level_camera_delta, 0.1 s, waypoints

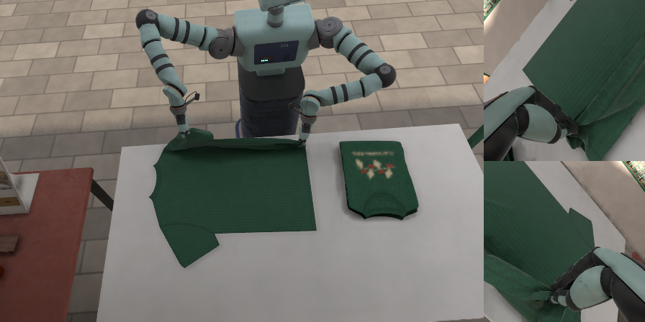R -268 1117 779, -1 98 19, 6 19 -98, 0, tips 12 30 105, 18 40 105, 3 41 105. L 217 1211 792, 0 98 19, 12 -18 98, 0, tips 11 -40 103, 17 -36 103, 2 -46 107. Base. Camera 1284, -3 87 50, 100 4 0

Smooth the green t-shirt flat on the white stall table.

R500503472500499500500t507539477i496475485m502488492 L499502489504490498500t507468479i497519487m502516491 B500500500
